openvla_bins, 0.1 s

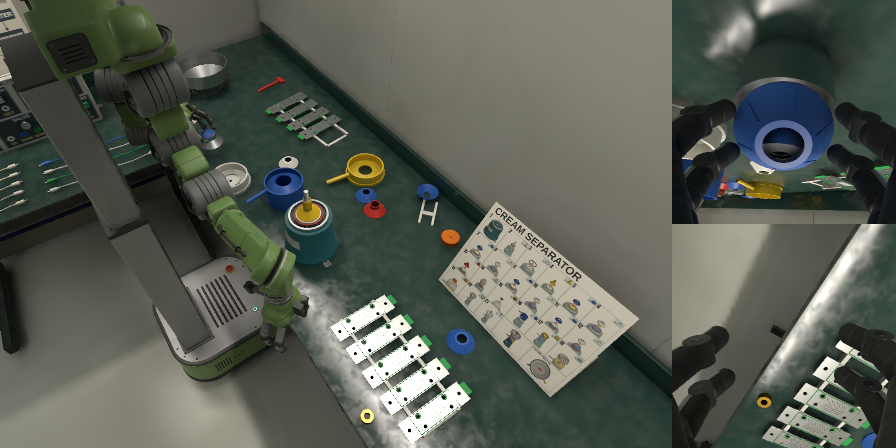R -115 242 1013, 2 64 77, 42 -70 57, 79, tips 19 -47 147, 18 48 147, -18 48 147, -18 -48 147. L -507 -346 1686, 55 62 56, 13 -73 68, 72, tips 18 45 147, 18 -43 146, -18 -43 147, -18 43 147. Base. Camera 1919, -2 -64 -77

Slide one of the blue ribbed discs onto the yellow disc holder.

128 128 128 128 128 128 159 128 128 128 128 128 128 128 128 128 128 128 128 128 128 128 128 128 128 151 128 128 128 128 128 128 128 128 128 128 128 128 128 128 128
